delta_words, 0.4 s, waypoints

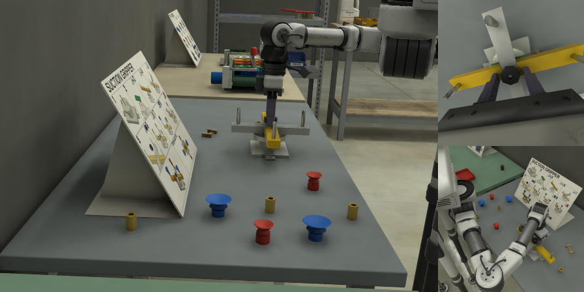R 150 358 1341, 0 100 0, -8 0 -100, 50. Base. Camera 452, 1 31 95, 100 -3 0

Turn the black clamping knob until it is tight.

R right 0 ccw 3 close 40
